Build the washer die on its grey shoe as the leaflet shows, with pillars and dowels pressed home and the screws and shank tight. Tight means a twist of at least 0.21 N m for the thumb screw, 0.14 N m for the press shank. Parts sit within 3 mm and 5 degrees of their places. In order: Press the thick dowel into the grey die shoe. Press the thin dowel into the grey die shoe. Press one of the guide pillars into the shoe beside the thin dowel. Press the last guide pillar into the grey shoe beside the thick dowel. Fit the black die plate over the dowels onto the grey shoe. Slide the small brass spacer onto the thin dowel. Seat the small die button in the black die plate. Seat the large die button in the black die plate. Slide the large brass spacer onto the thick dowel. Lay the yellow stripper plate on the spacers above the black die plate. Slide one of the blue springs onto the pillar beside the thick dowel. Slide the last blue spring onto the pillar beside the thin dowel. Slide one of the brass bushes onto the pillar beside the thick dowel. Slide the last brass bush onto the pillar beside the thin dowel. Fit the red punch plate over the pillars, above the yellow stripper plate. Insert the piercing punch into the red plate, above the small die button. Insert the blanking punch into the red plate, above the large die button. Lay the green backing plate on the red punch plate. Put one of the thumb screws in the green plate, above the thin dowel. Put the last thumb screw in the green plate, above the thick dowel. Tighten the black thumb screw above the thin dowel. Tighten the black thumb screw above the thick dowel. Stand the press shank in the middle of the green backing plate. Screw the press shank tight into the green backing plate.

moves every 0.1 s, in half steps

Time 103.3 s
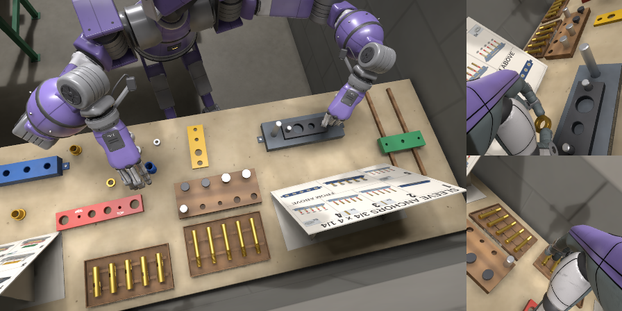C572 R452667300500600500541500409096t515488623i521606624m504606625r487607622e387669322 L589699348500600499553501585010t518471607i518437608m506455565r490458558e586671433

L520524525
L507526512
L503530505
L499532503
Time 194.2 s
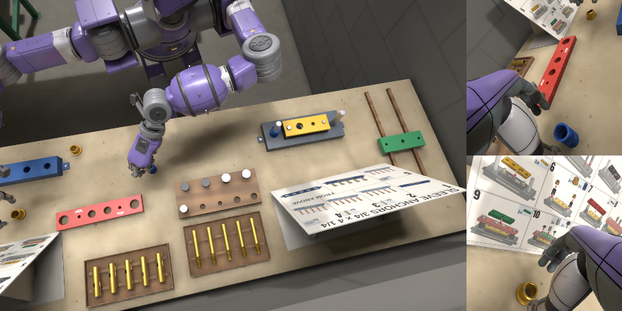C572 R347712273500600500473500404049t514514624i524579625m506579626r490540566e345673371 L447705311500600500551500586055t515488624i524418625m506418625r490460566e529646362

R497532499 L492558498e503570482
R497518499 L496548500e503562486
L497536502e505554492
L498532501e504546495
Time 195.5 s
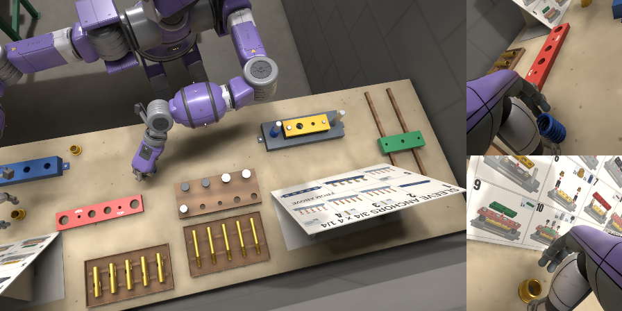C572 R346716273500600500473500404049t514514624i524579625m506579626r490540566e345673371 L446718311500600500551500586046t515484624i524423625m506423625r490460566e530664358

Lt500496500i500505500m500505500
Li500505500m500505500
Lt500496500i500505500m500505500
Lt500496500i500505500m500505500
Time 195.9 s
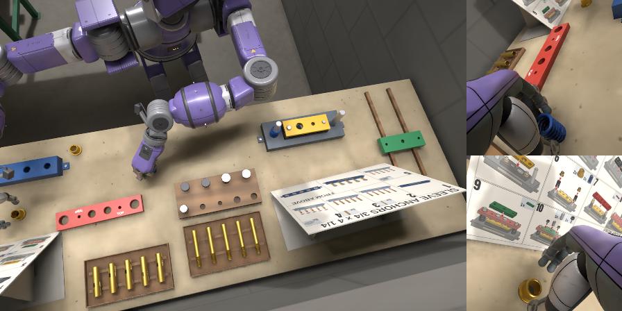C572 R346716273500600500473500404049t514514624i524579625m506579626r490540566e345673371 L446718311500600500551500586037t515480624i524428625m506428625r490460566e530664358

Lt500496500i500505500m500505500
Lt500496500i500505500m500505500
Lt500496500i500505500m500506500
Lt500501500i500505500m500503500
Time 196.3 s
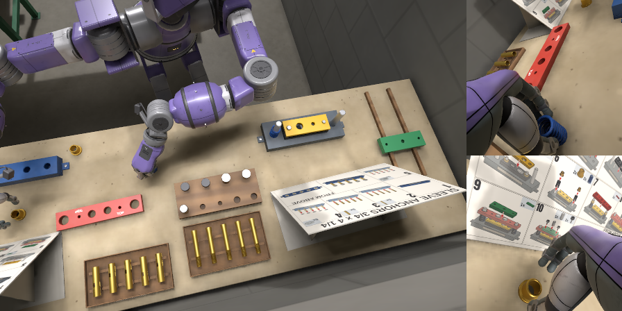C572 R346716273500600500473500404049t514514624i524579625m506579626r490540566e345673371 L446718311500600500551500586027t515476624i524434626m506434626r490460566e530664358

Lt500497499i500501499m500502499
Lt501491498i499502499m500503498r500500498
Lt501489498r500500497
Li499503499m500504498r500500497
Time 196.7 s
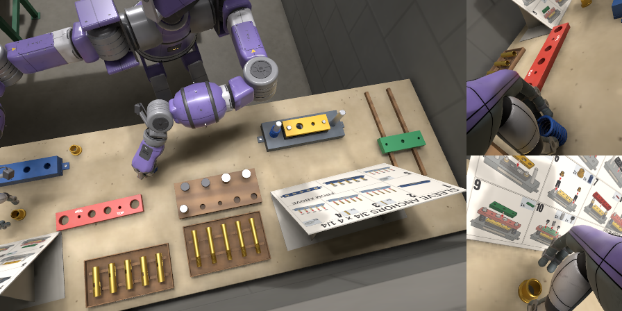C572 R346716273500600500473500404049t514514624i524579625m506579626r490540566e345673371 L446718311500600500551500586026t515476624i524435625m506435625r490460565e530664358

Li500504499r500500497
Lr500500497
Lr500500497
L500498500
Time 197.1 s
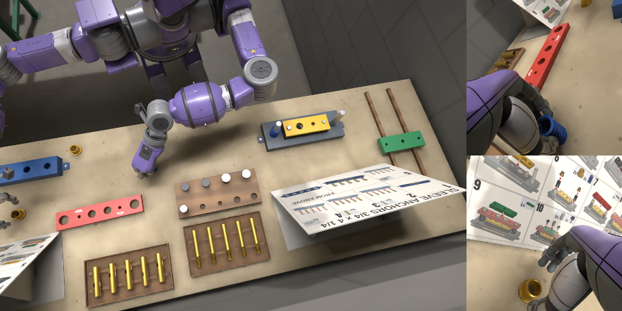C572 R346716273500600500473500404049t514514624i524579625m506579626r490540566e345673371 L446718311500600500551500586025t515475624i524435625m507435625r490460560e530664358

L498490501i499504499r500499497
L497480499
L499472498
L503462498r500499498
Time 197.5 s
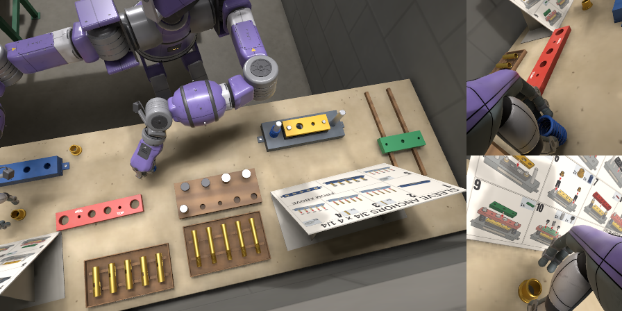C572 R346716273500600500473500404049t514514624i524579625m506579626r490540566e345673371 L446715311500600500551500586025t515475624i524435625m507435625r490459558e529663358

L504446500
L506432501
L509422504r500499499e506454510
L518418506e511448514
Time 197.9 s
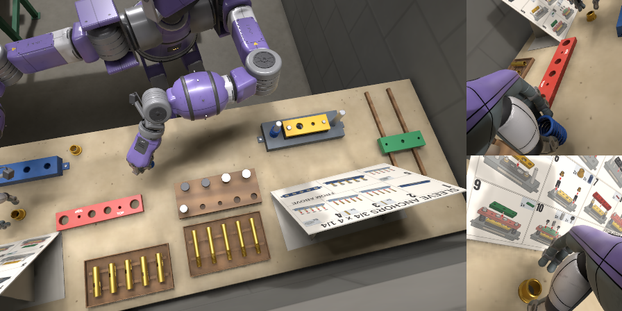C572 R346716273500600500473500404049t514514624i524579625m506579626r490540566e345673371 L447702311500600500551500586025t515475624i524435625m507435625r490458556e530656360

L530426507500496500500e522458517
L542442512500494500500e533472520
L558458518500492500500e548480525
L573472523502490499500e562486532
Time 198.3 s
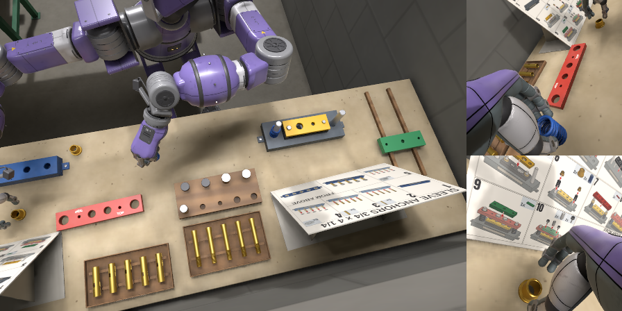C572 R346716273500600500473500404049t514514624i524579625m506579626r490540566e345673371 L455690313500600499548501588025t515475624i524435625m507435625r490457555e537649364

L583480529502488499500e568490538
L586486529502486499500e571496543
L587486531500486500500e571496548
L588488533500486500500e569498552
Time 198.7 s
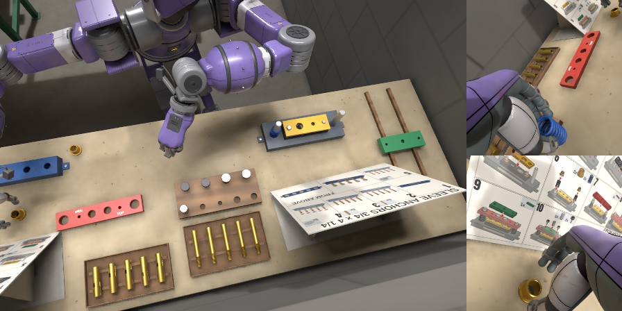C572 R346716273500600500473500404049t514514624i524579625m506579626r490540566e345673371 L473686320500600499540501592025t515475624i524435625m507435625r490457555e552648373

L587490531502488499500e564500555
L588494528502488499500e561506557
L589492527502486499500e558506561
L588492528502486499500e555506563
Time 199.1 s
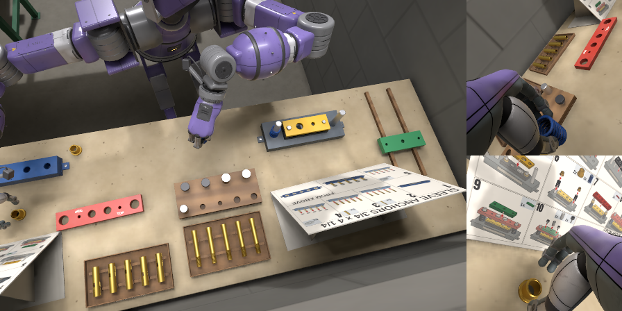C572 R346716273500600500473500404049t514514624i524579625m506579626r490540566e345674371 L489684325500600499532501595025t515475624i524435625m507435625r490457555e565649385

L587492531500486500500e552508566
L587490531500488500500e547508570
L590488532502486499500
L590490532502486499500
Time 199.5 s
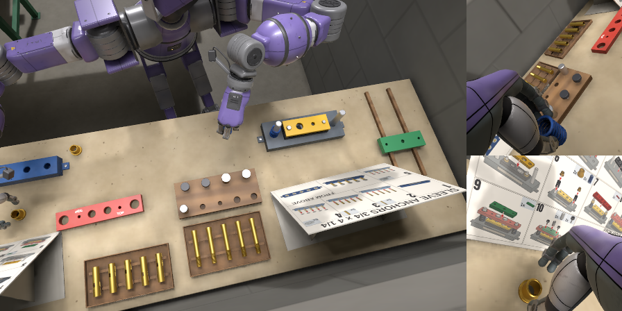C572 R346716273500600500473500404049t514514624i524579625m506579626r490540566e345673371 L510682332500600500521500598025t515475624i524435625m507435625r490457555e575651399

L589488530500488500500
L592492531500490500500
L592494528502490499500
L591496526502492499500e520516570
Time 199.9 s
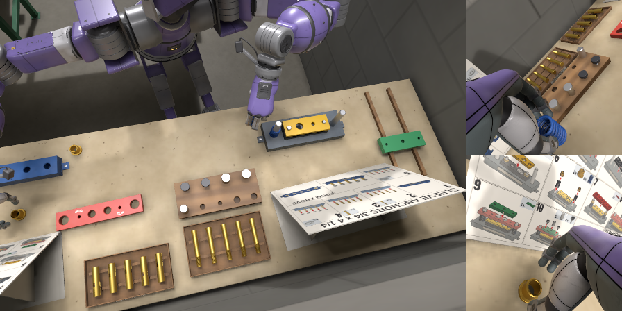C572 R346716273500600500473500404049t514514624i524579625m506579626r490540566e345673371 L528681339500600500514500599025t515475624i524435625m507435625r490457555e582655415

L592496521502494499500e516514568
L591498519500496500500e512516565
L593500518
L596500519
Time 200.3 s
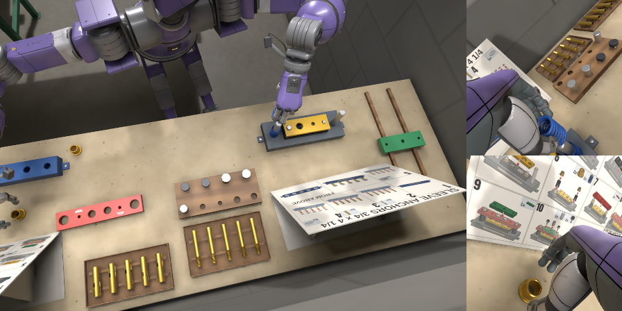C572 R346716273500600500473500404049t514514624i524579625m506579626r490540566e345673371 L547680343500600500511500599025t515475624i524435625m507435625r490457555e585659428

L596500519
L592502516
L592502516
L592502516
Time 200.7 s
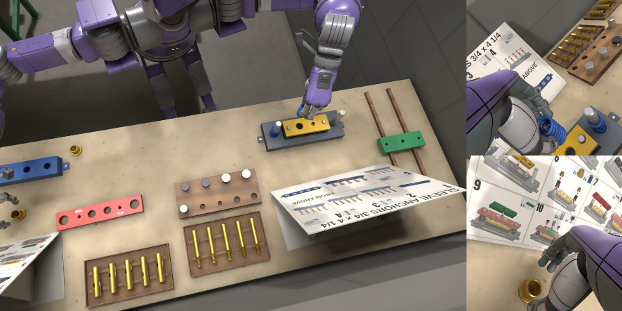C572 R346716273500600500473500404049t514514624i524579625m506579626r490540566e345673371 L565680346500600500511500599025t515475624i524435625m507435625r490457555e585662437

L592500516e499502524
L591500515
L593500514
L591504515
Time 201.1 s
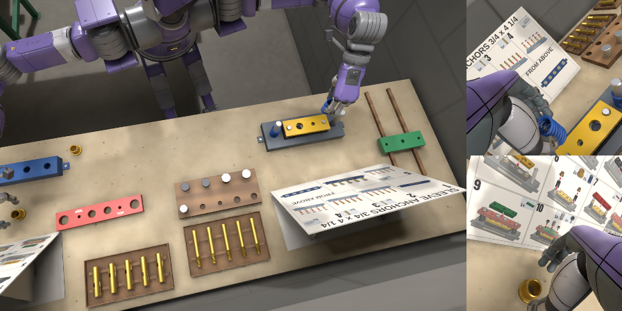C572 R346716273500600500473500404049t514514624i524579625m506579626r490540566e345673371 L586681350500600500511500599025t515475624i524435625m507435625r490457555e585663440

L577502514
L564504512
L542508507
L524512504
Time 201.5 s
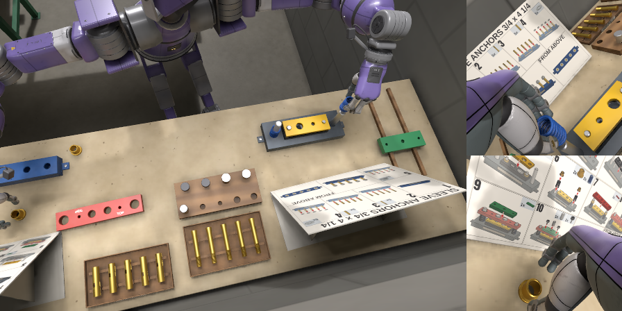C572 R346716273500600500473500404049t514514624i524579625m506579626r490540566e345673371 L600682352500600500511500599025t515475624i524435625m507435625r490457555e585664440

L510516501
L504518500
L502520499
L500518500
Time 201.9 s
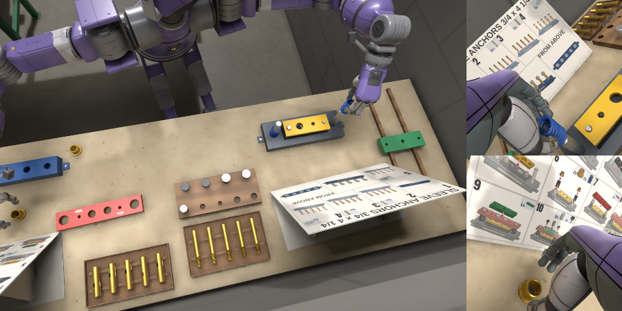C572 R346716273500600500473500404049t514514624i524579625m506579626r490540566e345673371 L601685352500600500511500599025t515475624i524435625m507435625r490457555e585665441

L500512500
hold
hold
hold
L500502500
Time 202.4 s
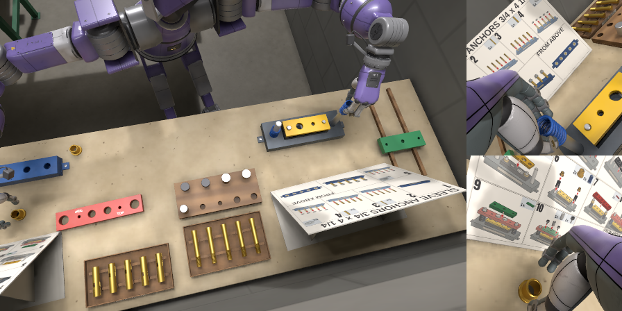C572 R346716273500600500473500404049t514514624i524579625m506579626r490540566e345673371 L601687352500600500511500599025t515475624i524435625m507435625r490457555e585665441

L500504500
L502506499
L502508499
L500510500
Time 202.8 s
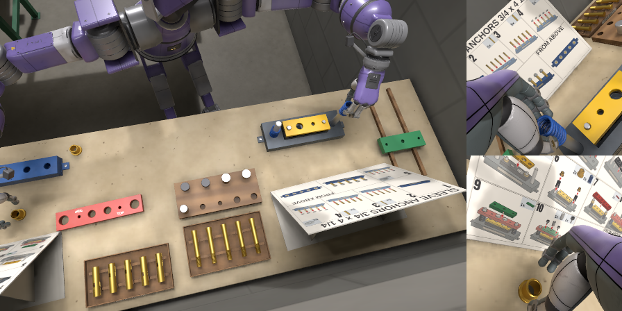C572 R346716273500600500473500404049t514514624i524579625m506579626r490540566e345673371 L602689352500600500510500599025t515475624i524435625m507435625r490457555e585666441

L500512500
L500512500t500492498m499504499
L500512500
L500510500
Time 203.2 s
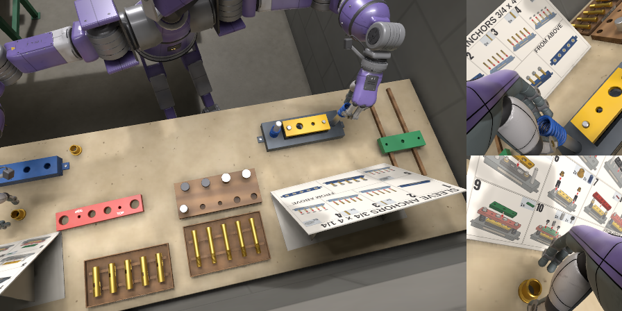C572 R346716273500600500473500404049t514514624i524579625m506579626r490540566e345673371 L602691352500600500510500599025t515475624i524435625m506434625r490457555e585666442

L500510500
hold
hold
hold
L501510497
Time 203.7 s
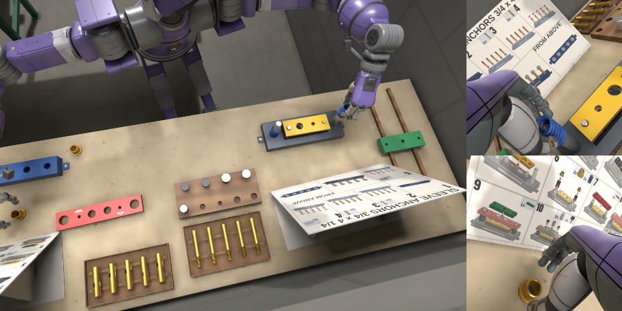C572 R346716273500600500473500404049t514514624i524579625m506579626r490540566e345673371 L602692352500600500510500599025t515475624i524435625m506434625r490457555e585667442

L502522499
L502530499
L500532500
L500532500
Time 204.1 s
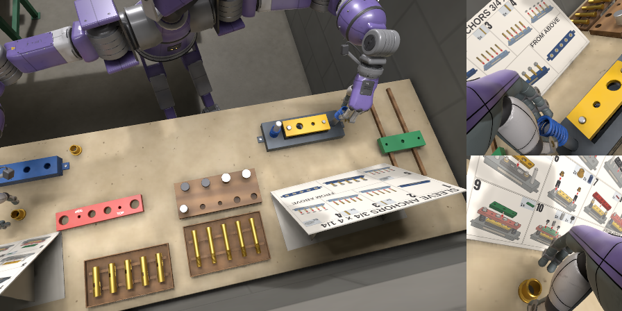C572 R346716273500600500473500404049t514514624i524579625m506579626r490540566e345673371 L602697352500600500511500599025t515475624i524435625m506435625r490457555e585668443

L500532500
L503532501
L503532501
L500530500
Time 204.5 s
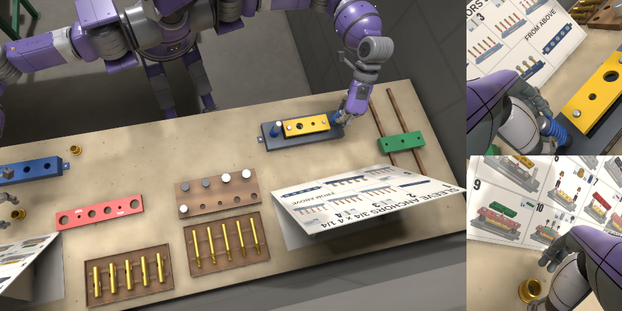C572 R346716273500600500473500404049t514514624i524579625m506579626r490540566e345673371 L602703352500600500510500599025t515475624i524435625m506435625r490457555e585669445

L500528500
L500524500
L500518500
L500514500
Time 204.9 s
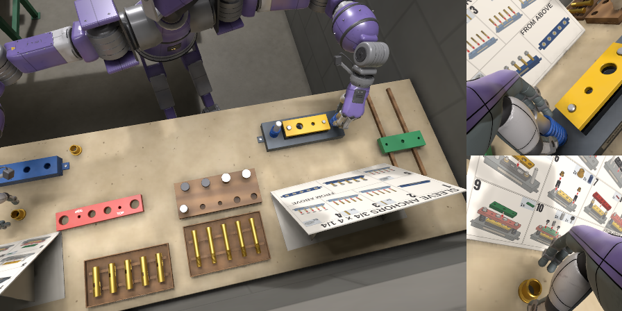C572 R346716273500600500473500404049t514514624i524579625m506579626r490540566e345673371 L602709352500600500511500599025t515475624i524435625m506435625r490457555e585670446

L500512500
L500506500
hold
hold
L500502500
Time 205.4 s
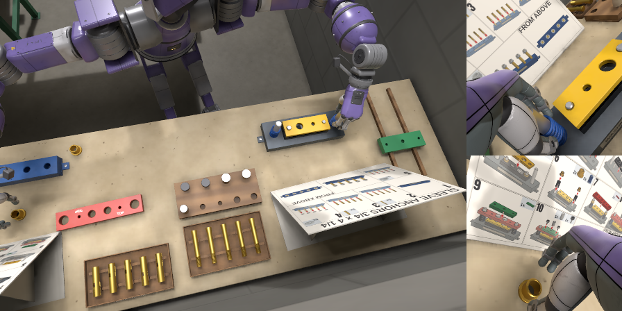C572 R346716273500600500473500404049t514514624i524579625m506579626r490540566e345673371 L602711352500600500511500599025t515475624i524435625m506435625r490457555e585670446

L500504500
hold
hold
L500500500t499494499i500502500m500502500
L500496500t500498500i500501500m500501500
